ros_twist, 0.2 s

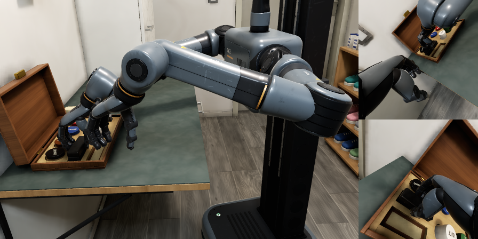R 686 105 846, 0 0 -100, 98 -20 0, 35, tips 17 21 124, 26 72 125, 6 72 125, -15 71 121. L 556 335 958, 0 0 -100, -80 60 0, 50, tips 17 -13 124, 27 -80 125, 6 -80 125, -16 -80 121. Base. Camera 535 991 1296, -18 -89 -41, -98 21 -4

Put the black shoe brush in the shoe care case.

right_twist: {linear: {x: 0.001, y: 0.001, z: 0.052}, angular: {x: 0.00, y: 0.00, z: 0.00}}
right_gripper: {position: 0.039}
right_thumb: {thumb_x: 0.000, thumb_y: -0.017, thumb_z: 0.001}
right_index: {index_x: 0.001, index_y: 0.017, index_z: 0.001}
right_middle: {middle_x: 0.000, middle_y: 0.015, middle_z: 0.001}
right_ring: {ring_x: 0.000, ring_y: 0.015, ring_z: 0.001}
left_twist: {linear: {x: 0.000, y: 0.000, z: 0.000}, angular: {x: 0.00, y: 0.00, z: 0.00}}
left_gripper: {position: 0.050}
left_thumb: {thumb_x: 0.000, thumb_y: 0.000, thumb_z: 0.000}
left_index: {index_x: 0.000, index_y: 0.000, index_z: 0.000}
left_middle: {middle_x: 0.000, middle_y: 0.000, middle_z: 0.000}
left_ring: {ring_x: 0.000, ring_y: 0.000, ring_z: 0.000}
cmd_vel: {linear: {x: 0.000, y: 0.000}, angular: {z: 0.00}}
